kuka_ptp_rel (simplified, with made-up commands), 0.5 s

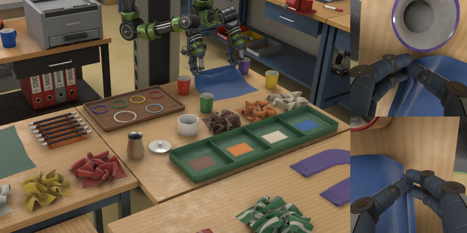R joints -39 1 112 -17 -77 -155, 440 29 69, 0 0 -100, -98 -22 0, 0, tips 0 -6 145, 12 5 147, -12 6 145. L joints 0 -18 130 -15 -74 -158, 396 247 69, 0 0 -100, 93 38 0, 0, tips 0 6 143, 12 -4 144, -12 -5 146. Torso joints 626. Base. Camera 2314 -736 1003, -81 29 -50, 32 95 1

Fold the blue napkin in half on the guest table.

R: PTP_REL {A1 0.78, A2 1.55, A3 -0.93, A4 0.91, A5 -1.50, A6 -0.47}
L: PTP_REL {A1 0.10, A2 1.96, A3 -0.71, A4 0.31, A5 -2.34, A6 -0.75}
